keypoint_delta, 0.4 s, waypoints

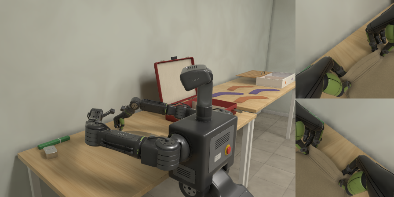R -201 610 1440, -10 98 -15, -85 -1 53, 4, tips 16 35 124, 22 54 127, 2 55 126, -13 47 122, -28 49 109. L -299 609 1338, 16 98 10, 55 0 -83, 1, tips 17 -34 124, 22 -49 125, 5 -52 126, -13 -47 122, -28 -49 109. Base. Camera 628, -1 26 96, 100 2 0

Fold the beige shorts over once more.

R502486498499501502507501498t503535484i497476489m502487494r500501500l500500500 L502484498497501502502501494t503464482i497520490m500513494r500500500l500500500 B500500500
